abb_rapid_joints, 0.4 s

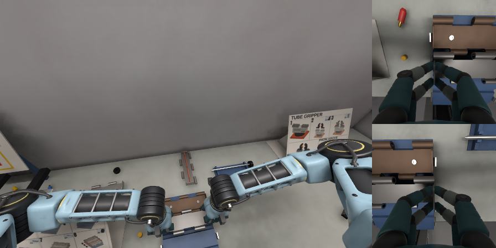R joints 74 51 -113 134 -123 73 0, 277 -145 103, 0 0 -100, 1 -100 0, 0, tips 19 -7 130, 19 6 130, -19 6 130, -19 -7 130. L joints 60 32 -98 125 -125 87 7, 275 53 105, 0 0 -100, 1 -100 0, 0, tips 19 7 130, 19 -6 131, -19 -6 131, -19 7 131. Torso joints 852. Base. Camera 137 -15 710, 74 -12 -66, -16 -99 0
T_ROB_R: MoveAbsJ [73.8,50.7,-112.7,134.2,-123.3,73.4,0.2], vmax, fine, tool0;
T_ROB_R: g_MoveTo 0.0;
T_ROB_R: Set_thumb [18.6,-6.7,130.2];
T_ROB_R: Set_index [18.6,5.8,130.3];
T_ROB_R: Set_middle [-18.6,5.9,130.5];
T_ROB_R: Set_ring [-18.6,-6.7,130.4];
T_ROB_L: MoveAbsJ [59.6,31.7,-97.7,125.0,-125.0,86.6,6.6], vmax, fine, tool0;
T_ROB_L: g_MoveTo 0.0;
T_ROB_L: Set_thumb [18.6,6.7,129.7];
T_ROB_L: Set_index [18.6,-5.9,130.6];
T_ROB_L: Set_middle [-18.6,-5.8,130.5];
T_ROB_L: Set_ring [-18.6,6.8,130.6];
Set_torso [851.7];
Set_base [0.0,0.0,0.0];

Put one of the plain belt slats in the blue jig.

T_ROB_R: MoveAbsJ [73.6,49.9,-112.7,133.8,-123.3,73.9,0.6], vmax, fine, tool0;
T_ROB_R: Set_thumb [18.6,14.7,117.5];
T_ROB_R: Set_index [18.6,-23.6,109.7];
T_ROB_R: Set_middle [-18.6,-23.8,109.0];
T_ROB_R: Set_ring [-18.6,24.6,108.6];
T_ROB_L: MoveAbsJ [59.2,32.5,-97.9,125.0,-125.5,85.6,6.0], vmax, fine, tool0;
T_ROB_L: Set_thumb [18.6,-12.7,117.9];
T_ROB_L: Set_index [18.6,25.0,108.1];
T_ROB_L: Set_middle [-18.6,25.1,108.1];
T_ROB_L: Set_ring [-18.6,-24.7,108.8];
Set_base [0.2,0.1,0.0];
